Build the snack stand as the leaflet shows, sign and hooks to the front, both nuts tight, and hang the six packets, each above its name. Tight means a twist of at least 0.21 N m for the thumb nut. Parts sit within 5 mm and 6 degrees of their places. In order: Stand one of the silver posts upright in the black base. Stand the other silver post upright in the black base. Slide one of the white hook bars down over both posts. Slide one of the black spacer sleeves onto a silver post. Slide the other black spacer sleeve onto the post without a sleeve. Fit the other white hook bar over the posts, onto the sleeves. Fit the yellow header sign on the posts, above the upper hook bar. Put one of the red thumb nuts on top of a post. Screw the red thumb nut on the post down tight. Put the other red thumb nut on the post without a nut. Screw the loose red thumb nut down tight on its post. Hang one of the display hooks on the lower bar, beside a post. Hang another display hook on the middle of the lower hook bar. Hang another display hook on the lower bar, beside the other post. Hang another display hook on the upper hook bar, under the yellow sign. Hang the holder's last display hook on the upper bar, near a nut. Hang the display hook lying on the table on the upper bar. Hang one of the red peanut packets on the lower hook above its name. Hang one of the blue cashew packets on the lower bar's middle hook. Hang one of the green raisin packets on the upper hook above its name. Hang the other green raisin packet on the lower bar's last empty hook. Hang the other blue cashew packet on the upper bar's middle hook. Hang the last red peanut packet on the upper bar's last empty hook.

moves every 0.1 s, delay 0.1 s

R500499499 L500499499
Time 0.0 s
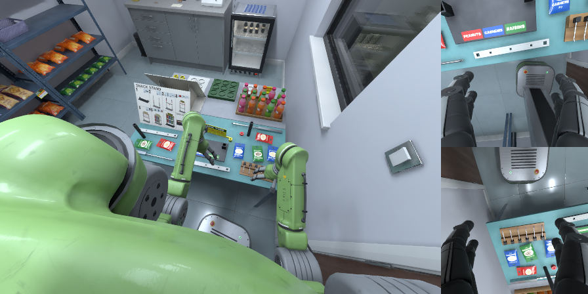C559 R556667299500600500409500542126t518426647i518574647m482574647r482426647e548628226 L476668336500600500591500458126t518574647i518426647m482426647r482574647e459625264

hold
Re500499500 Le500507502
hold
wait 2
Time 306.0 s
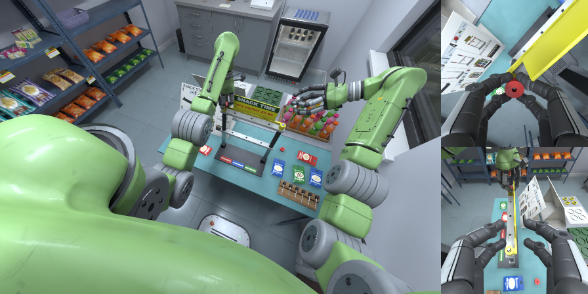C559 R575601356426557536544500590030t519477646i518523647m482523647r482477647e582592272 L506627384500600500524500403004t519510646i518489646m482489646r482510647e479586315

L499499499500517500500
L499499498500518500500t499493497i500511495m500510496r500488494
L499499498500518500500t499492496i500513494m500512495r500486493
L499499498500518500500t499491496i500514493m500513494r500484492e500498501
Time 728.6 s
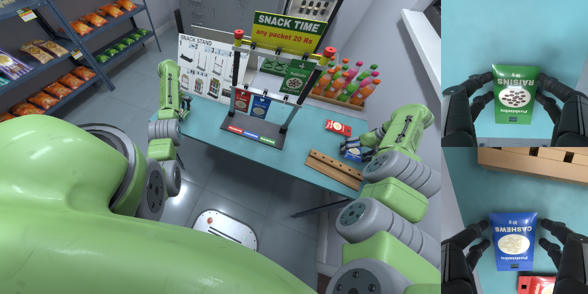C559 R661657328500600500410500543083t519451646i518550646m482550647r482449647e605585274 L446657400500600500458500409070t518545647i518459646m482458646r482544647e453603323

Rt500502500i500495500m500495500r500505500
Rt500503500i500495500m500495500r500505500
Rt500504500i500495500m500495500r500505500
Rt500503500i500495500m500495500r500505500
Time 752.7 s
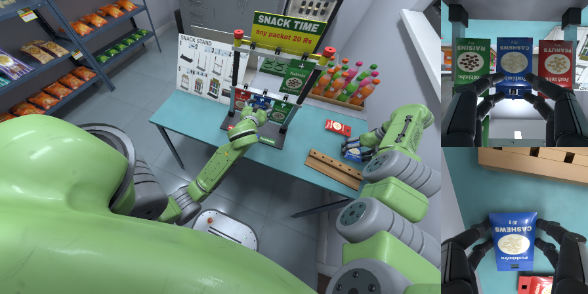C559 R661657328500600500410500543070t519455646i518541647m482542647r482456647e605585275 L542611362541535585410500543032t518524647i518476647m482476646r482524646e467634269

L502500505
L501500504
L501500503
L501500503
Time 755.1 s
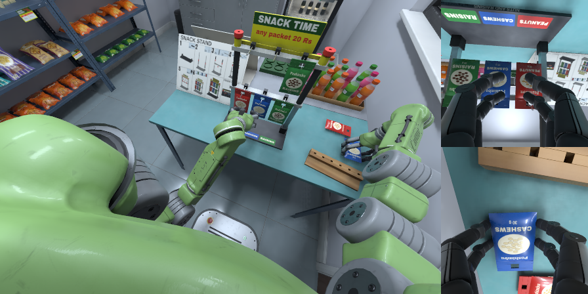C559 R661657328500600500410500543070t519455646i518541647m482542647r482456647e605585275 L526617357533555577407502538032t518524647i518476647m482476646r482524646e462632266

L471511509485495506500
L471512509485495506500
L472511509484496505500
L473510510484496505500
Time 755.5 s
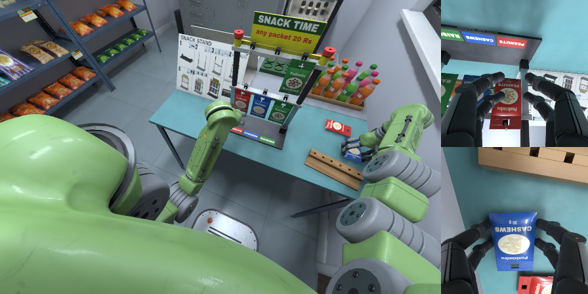C559 R661657328500600500410500543070t519455646i518541647m482542647r482456647e605585275 L514623361522573565405502531032t518524647i518476647m482476646r482524646e465628271

L472509511486495505500
L469508512487495504500
L466508514489495503500
L464508516491496502500
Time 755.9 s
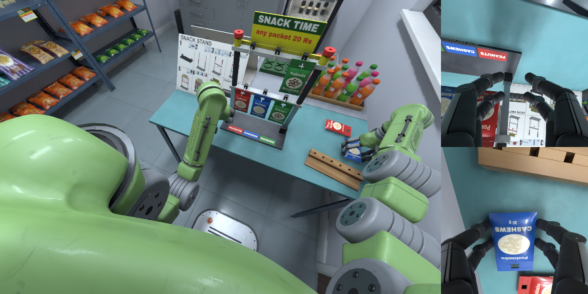C559 R661657328500600500410500543070t519455646i518541647m482542647r482456647e605585275 L501628366514586549403501525032t518524647i518476647m482476646r482524646e466622279

L464508516492496501500
L463508515492495501500
L463508515492495502500
L464507516492495502500
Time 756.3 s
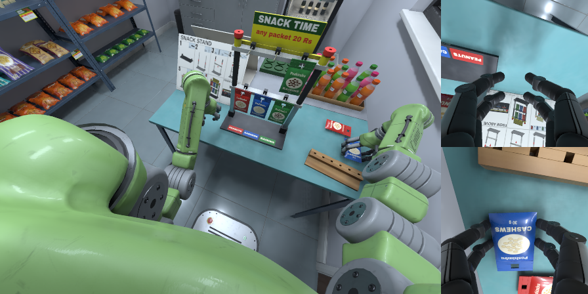C559 R661657328500600500410500543070t519455646i518541647m482542647r482456647e605585275 L486632373509592539402502518032t518524647i518476647m482476646r482524646e464618285

L465506517493495501500
L464506518493496501500
L463506518492496502500
L463506517492496502500
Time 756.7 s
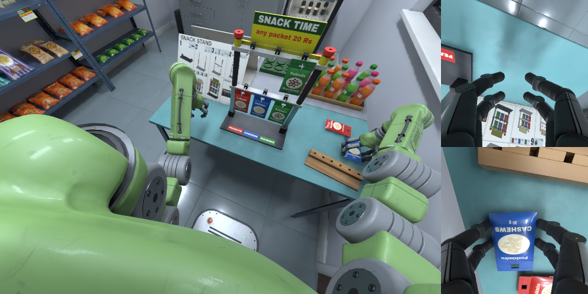C559 R661657328500600500410500543070t519455646i518541647m482542647r482456647e605585275 L471635381505596528401502512032t518524647i518476647m482476646r482524646e462613294

L467506515494496501500e491493524
L473505512495496501500e492496521
L480504509496497501500
L486502506497498501500
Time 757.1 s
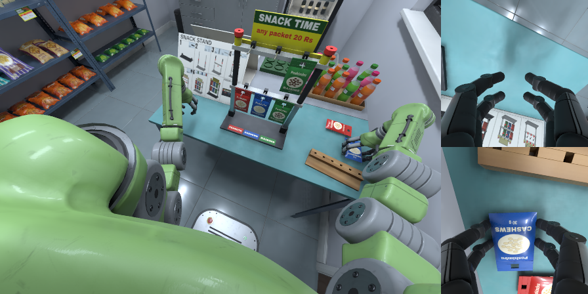C559 R661656328500600500410500543070t519455646i518541647m482542647r482456647e605585274 L459637387502598518400501507032t518524647i518476647m482476646r482524646e458608304

L493501502
L497499500
hold
hold
hold
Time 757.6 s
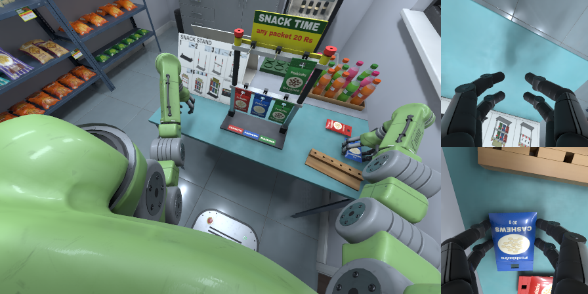C559 R661656328500600500410500543070t519455646i518541647m482542647r482456647e605585275 L456637388501599517400500506032t518524647i518476647m482476646r482524646e457607307

hold
L500500499
L501500499
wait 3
R498490498
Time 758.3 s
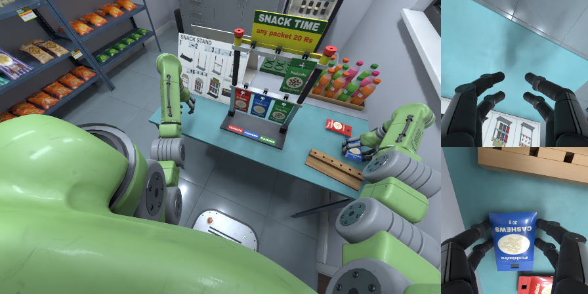C559 R661656328500600500410500543070t519455646i518541647m482542647r482456647e605585275 L456638388501599517400500506032t518524647i518476647m482476646r482524646e457607307

R496481498
R491472498502500499500
R485469497503500499500
R477471496505499498500
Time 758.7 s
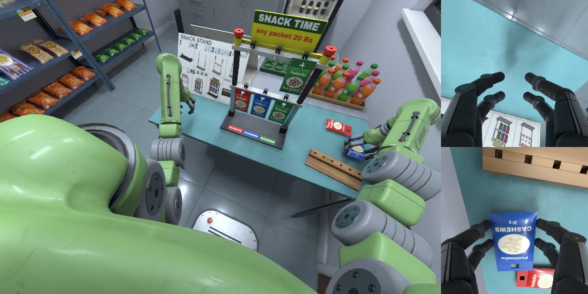C559 R660650328501600501410500543070t519455646i518541647m482542647r482456647e603585273 L456638388501599517400500506032t518524647i518476647m482476646r482524646e457607306

R471475494507499497500
R466481491509499497500
R464483490510499497500
R462485490511499497500
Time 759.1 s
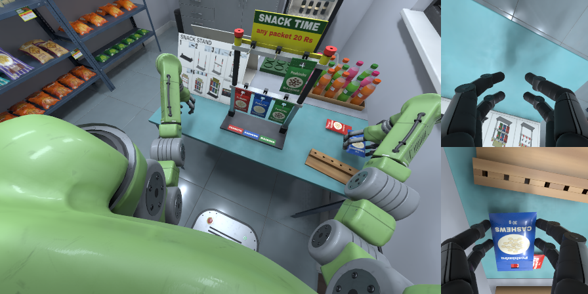C559 R649639326506599511409501542070t519455646i518541647m482542647r482456647e592592265 L456638388501599516400500505032t518524647i518476647m482476646r482524646e457607307

R461485490511499496500
R460486491510498496500
R460487492510498497500
R460486493510499497500
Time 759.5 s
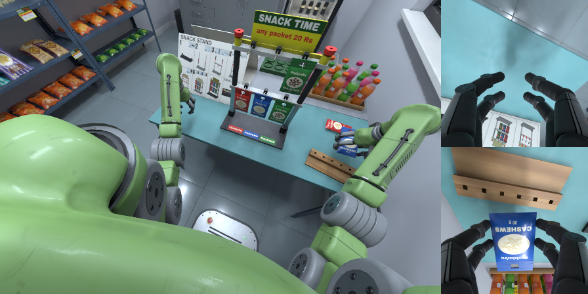C559 R633633324513595527409501540070t519455646i518541647m482542647r482456647e577602253 L457638388501599516400500505032t518524647i518476647m482476646r482524646e457607307

R460484494510499497500
R461481496511498497500
R462480498511498497500
R463481500510498497500
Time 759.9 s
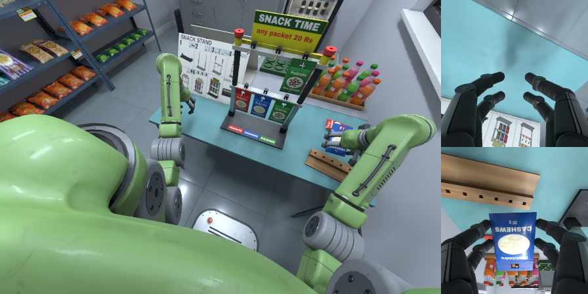C559 R617626322518589542408501539070t519455646i518541647m482542647r482456647e564607242 L457638389501599516400500506032t518524647i518476647m482476646r482524646e457607307

R463481501510498497500
R463481501510498497500
R463481501510498497500
R463481500510498497500
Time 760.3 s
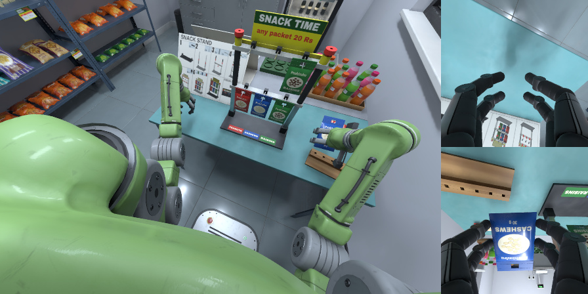C559 R601617324522581555407501537070t519455646i518541647m482542647r482456647e556611234 L457638389501599516400500506032t518524647i518476647m482476646r482524646e457607307

R501498498501500500500
hold
hold
hold
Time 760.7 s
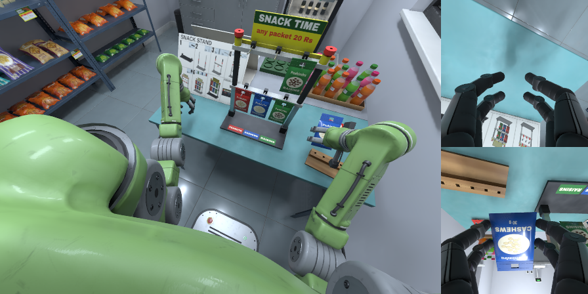C559 R599616324523579557407501537070t519455646i518541647m482542647r482456647e555611233 L457638389501599517400500506032t518524647i518476647m482476646r482524646e457607307

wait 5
Re511525521
Re511526522
Re511527523
hold
hold
hold
R500499500
R501499502 B498500500
R502499504 B495500500
R502499505 B492500500
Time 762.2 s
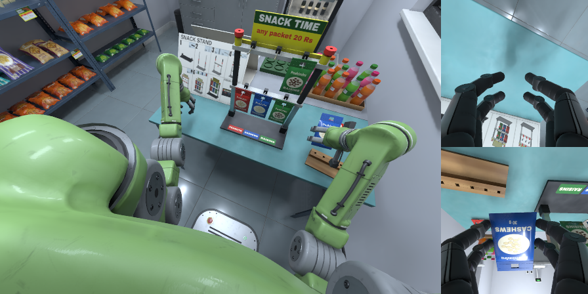C559 R600616324523579557407501537070t519455646i518541647m482542647r482456647e555611233 L457638389501599517400500506032t518524647i518476647m482476646r482524646e457607307

R503499507 B490500500
R505499509 B488500500
R506500511 B487500500
R506500512 B485500500
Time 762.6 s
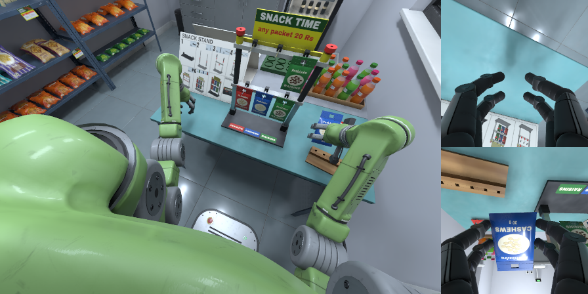C559 R601615328523579557407501537070t519455646i518541647m482542647r482456647e557611237 L457638389501599517400500505032t518524647i518476647m482476646r482524646e457607307

R506500513 B485500500
R506499513 B485500500
R506498512 B485500500
R506499512 B485500500
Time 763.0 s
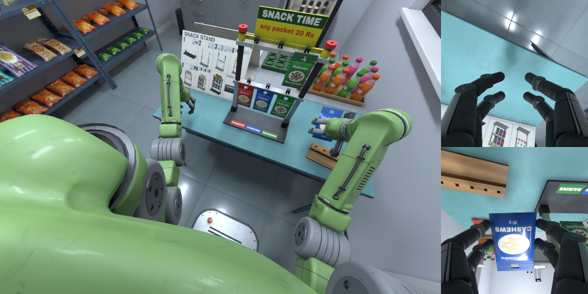C559 R604616334523579557407501536070t519455646i518541647m482542647r482456647e559609242 L457638389501599517400500506032t518524647i518476647m482476646r482524646e457607307

R506499510 B487500500
R505499509 B489500500
R504500508 B491500500
R503500506 B493500500
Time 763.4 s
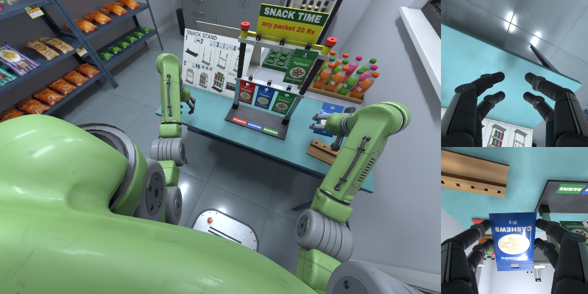C559 R607616339523579557407501537070t519455646i518541647m482542647r482456647e562608246 L457638389501599517400500506032t518524647i518476647m482476646r482524646e458607307

B495500500
R501499500
R500499499
hold
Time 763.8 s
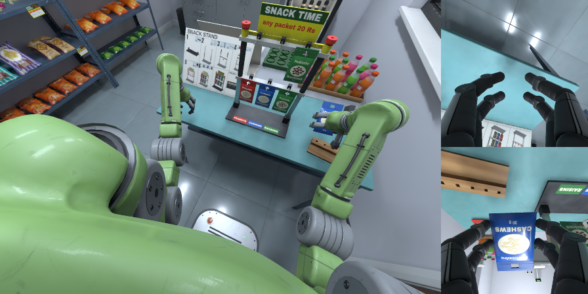C559 R608616340523579557407501537070t519455646i518541647m482542647r482456647e562608247 L457638389501599517400500506032t518524647i518476647m482476646r482524646e457607307

hold
hold
hold
R493496500502501499500
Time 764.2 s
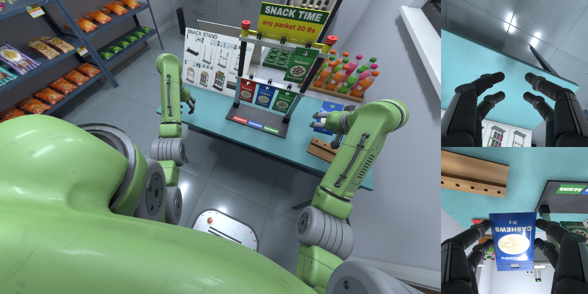C559 R607616340523579557407501537070t519455646i518541647m482542647r482456647e562608247 L457638388501599517400500506032t518524647i518476647m482476646r482524646e457607307

R486493503504502499500
R478489505505502498500
R473486506506503497500
R469484507507504497500
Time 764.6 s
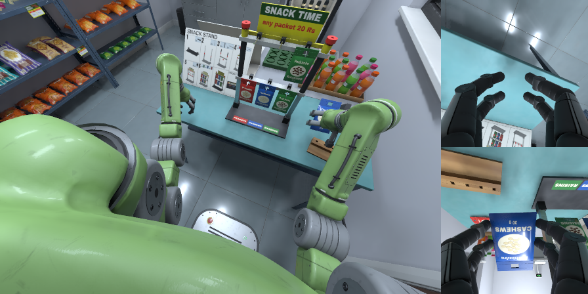C559 R602613342526576560408501539070t519455646i518541647m482542647r482456647e560609246 L457638389501599517400500505032t518524647i518476647m482476646r482524646e457607307

R468485507508503497500
R467484509508503497500
R467484510508502498500
R467485510508501498500
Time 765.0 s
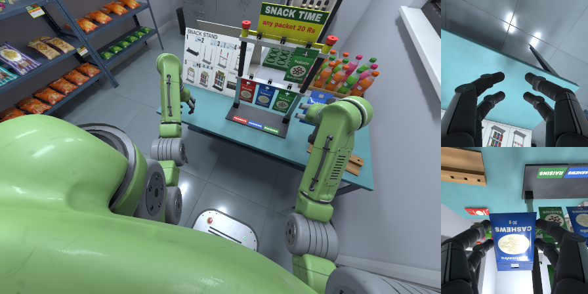C559 R589606346533568566410501543070t519455646i518541647m482542647r482456647e554611245 L457638389501599517400500505032t518524647i518476647m482476646r482524646e457607307

R469488509508501497500
R468490510508500496500
R468490511508500496500
R468489511508499497500
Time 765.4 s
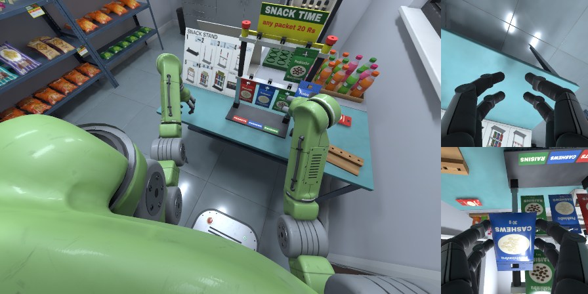C559 R576601351537559572411500545070t519455646i518541647m482542647r482456647e549612245 L457638389501599517400500505032t518524647i518476647m482476646r482524646e458607307

R469488511508499497500
R469488511508499496500
R469489511508499496500
R469489511509499497500
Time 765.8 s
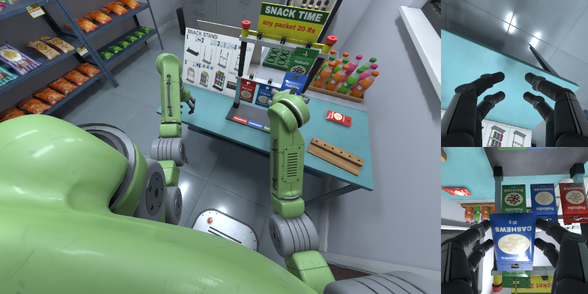C559 R562596357539548578410501544070t519455646i518541647m482542647r482456647e545613247 L457638389501599517400500505032t518524647i518476647m482476646r482524646e458607307

R469489512509499497500
R472490511508499497500
R476491508507499497500
R482494506505500498500
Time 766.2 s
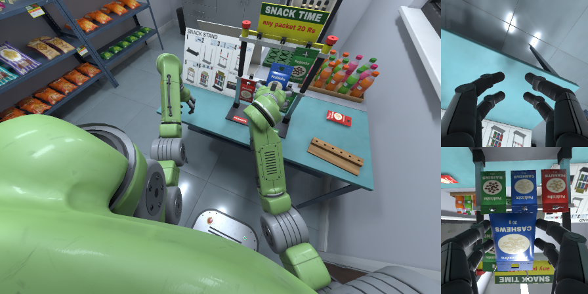C559 R550591363541537584410500544070t519455646i518541647m482542647r482456647e540614250 L457638389501599517400500505032t518524647i518476647m482476646r482524646e458607307

R488495504503500499500
R494497501502499499500
Re497507505
Re498507506
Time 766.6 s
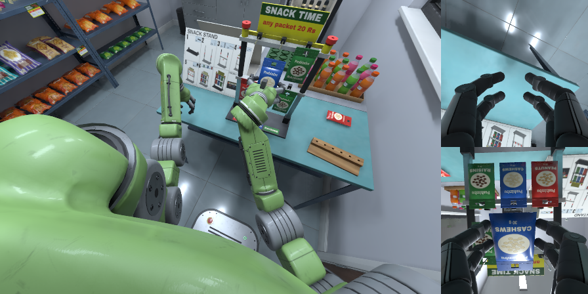C559 R544589366541531586410500543070t519455646i518541647m482542647r482456647e538614251 L457638388501599517400500505032t518524647i518476647m482476646r482524646e458607307

R501499499
hold
hold
R501497499
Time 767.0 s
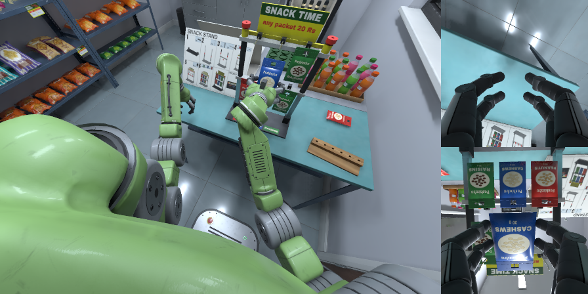C559 R544589366541531586410501543070t519455646i518541647m482542647r482456647e538616252 L457638389501599517400500506032t518524647i518476647m482476646r482524646e458607307

R502494500500501500500
R503490502
R504488504
R504487505
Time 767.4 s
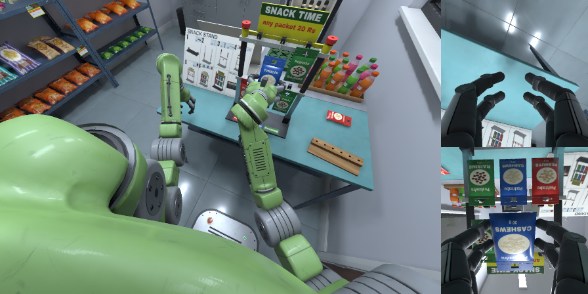C559 R545587367542531585410500544070t519455646i518541647m482542647r482456647e537614254 L457638389501599517400500506032t518524647i518476647m482476646r482524646e458607307

R504488505
R504491505
R504494506500500501500
R504496505
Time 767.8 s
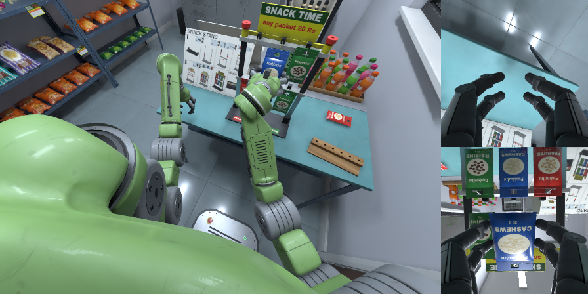C559 R546583369542531585410501544070t519455646i518541647m482542647r482456647e537611257 L457638389501599517400500506032t518524647i518476647m482476646r482524646e458607307

R503498503
hold
R501498499
hold
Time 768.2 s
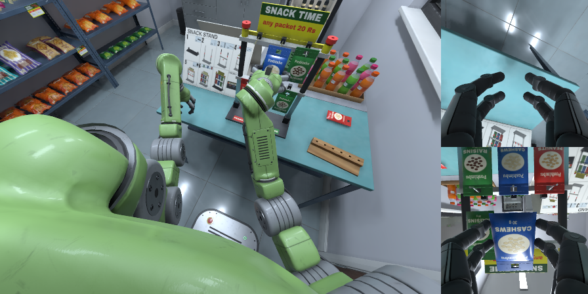C559 R547582371542532585410500544070t519455646i518541647m482542647r482456647e537610259 L457638388501599517400500506032t518524647i518476647m482476646r482524646e458607307

hold
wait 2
R502500499
hold
hold
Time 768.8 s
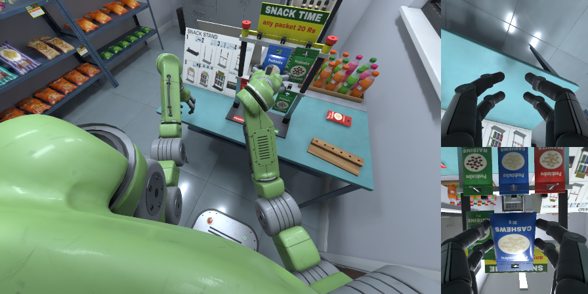C559 R548582371541532585410500544070t519455646i518541647m482542647r482456647e537610259 L457638388501599517400500506032t518524647i518476647m482476646r482524646e458607307

R501499498
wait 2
R500498499
hold
R499497499
R499496499
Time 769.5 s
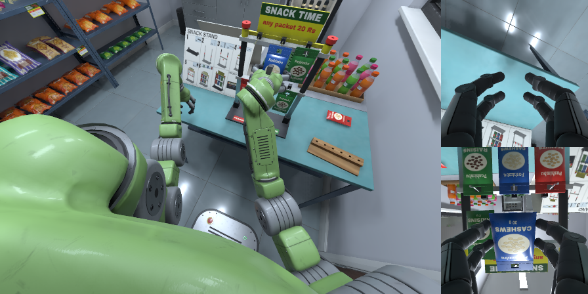C559 R548582371542532585410500544070t519455646i518541647m482542647r482456647e537610259 L457638388501599517400500506032t518524647i518476647m482476646r482524646e458607307

R499495499501500499500
hold
hold
hold
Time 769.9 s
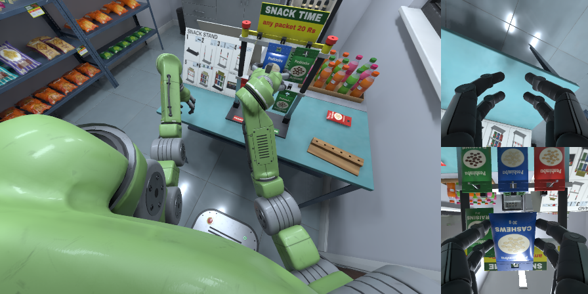C559 R547580372542531586410500544070t519455646i518541647m482542647r482456647e537610260 L457638388501599517400500506032t518524647i518476647m482476646r482524646e458607307

R502500499
R503501501
R504502503500500501500
R504501504
R504501503
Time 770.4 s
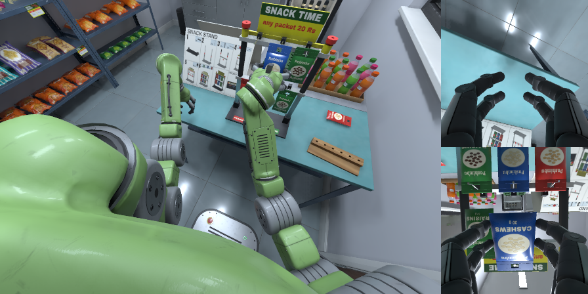C559 R548581373542531585410500544070t519455646i518541647m482542647r482456647e537610260 L457638388501599517400500506032t518524647i518476647m482476646r482524646e458607307

R503500502
hold
hold
hold
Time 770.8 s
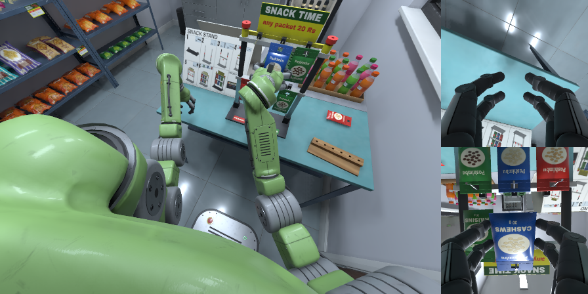C559 R549582374542531585410500544070t519455646i518541647m482542647r482456647e538610261 L457638388501599517400500506032t518524647i518476647m482476646r482524646e458607307

R500500500
R500500502
R501500503500501499500
R501500503501501499500
R501500504
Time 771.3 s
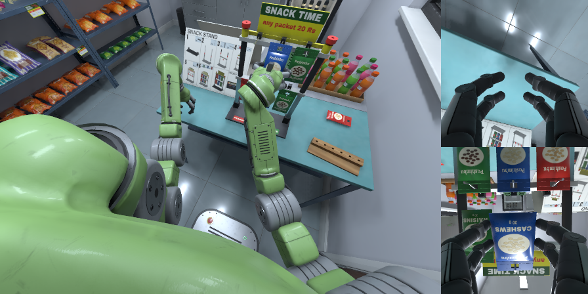C559 R549582375543531585410501545070t519455646i518541647m482542647r482456647e538609262 L457638388501599517400500506032t518524647i518476647m482476646r482524646e458607307

R501499504
hold
hold
hold
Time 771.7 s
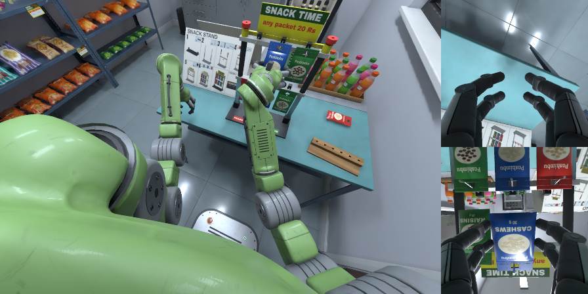C559 R549582377543530585410500545070t519455646i518541647m482542647r482456647e537609263 L457638388501599517400500506032t518524647i518476647m482476646r482524646e458607307

hold
R501500500501501500500
R503500502
R503500504501501499500
R504500504
R503501503501501500500
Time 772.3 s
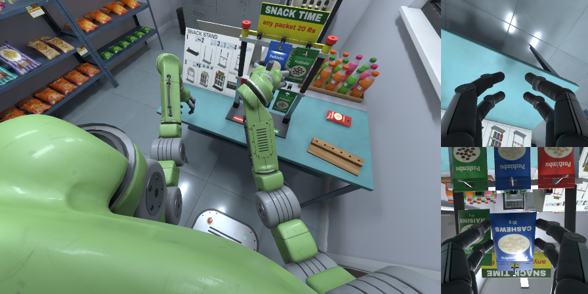C559 R550582378544529585411500546070t519455646i518541647m482542647r482456647e537609263 L457638388501599517400500506032t518524647i518476647m482476646r482524646e458607307

R503501503501501500500
R503501503501501500500
R503500504501501500500
R502499503
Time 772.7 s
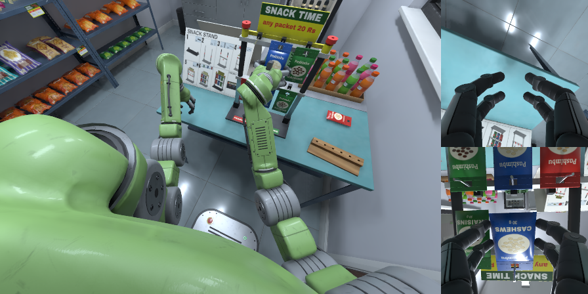C559 R551583380545528585412500547070t519455646i518541647m482542647r482456647e538609265 L457638388501599517400500506032t518524647i518476647m482476646r482524646e458607307

R501499501500501500500
hold
hold
hold
